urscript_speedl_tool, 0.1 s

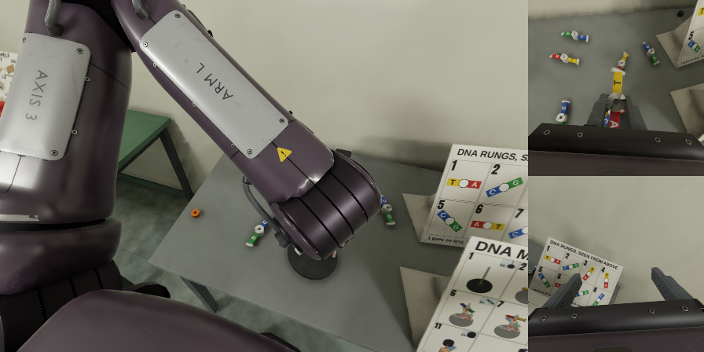R 797 164 37, 8 20 98, 90 -43 1, 110. L 138 384 256, 35 77 54, 84 0 -54, 27. Base. Head 26 47. Camera 620, 0 73 68, 100 0 0

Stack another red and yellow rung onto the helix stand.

speedl(in_tool([0.000, 0.000, 0.000, 0.00, 0.00, 0.00]), a=5) # right
rq_move(0) # right
speedl(in_tool([-0.014, -0.005, 0.008, 0.00, 0.00, 0.00]), a=5) # left
rq_move(255) # left
set_base([0.000, 0.000, 0.00])
set_head([0.00, 0.00])
